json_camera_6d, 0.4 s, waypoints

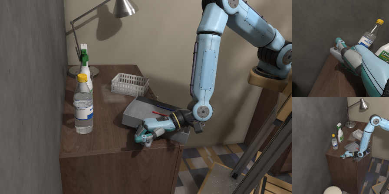R -16 173 797, -51 84 16, -84 -45 -30, 0, tips 65 96 78, 22 46 81, 5 42 75, -11 39 70, -29 48 74. Camera 532, 9 -88 -47
{"arm": {"position": [-0.016, 0.173, 0.797], "rotation": [0.178, 0.290, -0.940, -0.840, -0.454, -0.299], "gripper": 0.000, "thumb": [0.065, 0.096, 0.078], "index": [0.022, 0.046, 0.081], "middle": [0.005, 0.042, 0.075], "ring": [-0.011, 0.039, 0.070], "little": [-0.029, 0.048, 0.074]}}

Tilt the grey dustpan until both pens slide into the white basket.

{"arm": {"position": [-0.015, 0.169, 0.795], "rotation": [0.188, 0.295, -0.937, -0.845, -0.438, -0.307], "gripper": 0.000, "thumb": [0.064, 0.095, 0.079], "index": [0.022, 0.045, 0.078], "middle": [0.005, 0.041, 0.072], "ring": [-0.012, 0.039, 0.067], "little": [-0.029, 0.045, 0.071]}}
